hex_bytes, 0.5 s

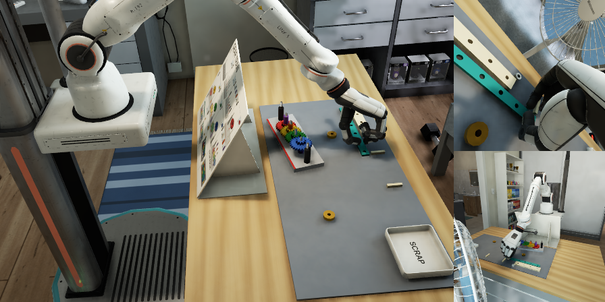R 343 822 1012, 1 96 -28, 100 0 5, 0, tips 24 53 155, 26 80 157, 9 62 105, -14 57 94, -30 55 85. Base. Camera 842, -5 63 78, 100 7 0

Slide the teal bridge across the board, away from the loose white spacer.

8B080D8227F28297CEDD480079B8007F48637FE800800800800800800800800800800800800
